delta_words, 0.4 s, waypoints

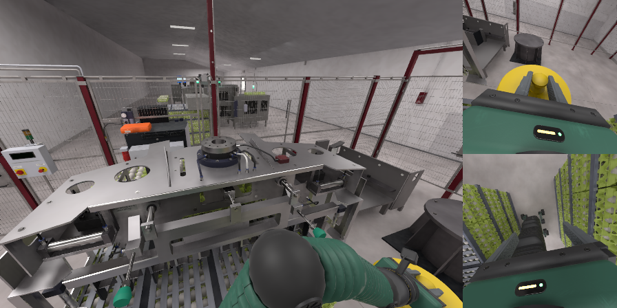R 404 558 -156, 0 100 0, 31 0 -95, 110. L 541 521 255, 88 42 23, 25 0 -97, 36. Base. Head 72 25. Camera 1052, 0 42 91, 100 0 0

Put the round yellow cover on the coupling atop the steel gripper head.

R right 0 tipaway 0 L right 16 up 130 away 81 ccw 7 close 10 B500500500
